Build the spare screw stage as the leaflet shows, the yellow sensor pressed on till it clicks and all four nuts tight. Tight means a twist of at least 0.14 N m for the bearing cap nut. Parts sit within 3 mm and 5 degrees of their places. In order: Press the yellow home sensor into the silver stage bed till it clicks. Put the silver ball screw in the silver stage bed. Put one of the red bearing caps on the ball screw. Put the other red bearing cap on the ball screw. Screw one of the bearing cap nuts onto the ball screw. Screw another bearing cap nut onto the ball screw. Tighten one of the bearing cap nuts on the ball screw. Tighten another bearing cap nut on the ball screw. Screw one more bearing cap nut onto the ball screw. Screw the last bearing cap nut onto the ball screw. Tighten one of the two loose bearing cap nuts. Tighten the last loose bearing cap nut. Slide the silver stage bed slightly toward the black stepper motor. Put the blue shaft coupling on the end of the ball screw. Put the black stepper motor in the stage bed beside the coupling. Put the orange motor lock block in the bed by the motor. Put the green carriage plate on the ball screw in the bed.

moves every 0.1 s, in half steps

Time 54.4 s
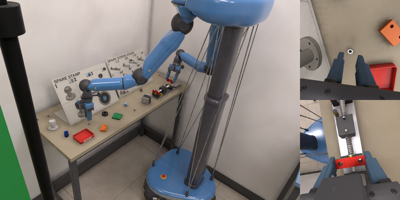C532 R552716668472590466423500564061e615663623 L414726539500600500554500416027e492649545

R501504502
R501508502
R500510500
R500510500
R500510500
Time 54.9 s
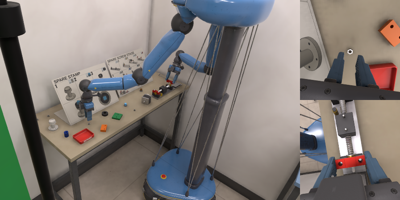C532 R552718668472590466423500564061e615663624 L414726539500600500554500416027e492649545

R500512500
R500510500
R501510502
R501510502
R500510500
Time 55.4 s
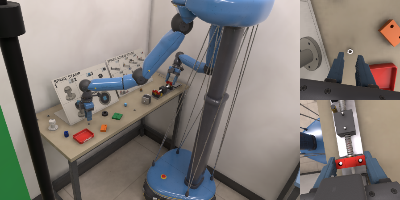C532 R552721668472590466423500564061e615663624 L414726539500600500554500416027e492649545

R500510500
R501510502
R501510502
R501510502
R501510502503500500500
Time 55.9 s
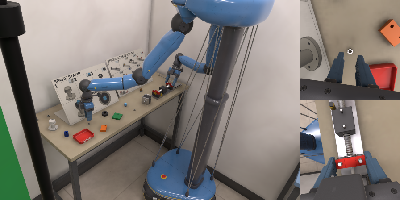C532 R552724668472590466423500564061e615663624 L414726539500600500554500416027e492649545

R501510502
R500500500500500500500
hold
R501500502
hold
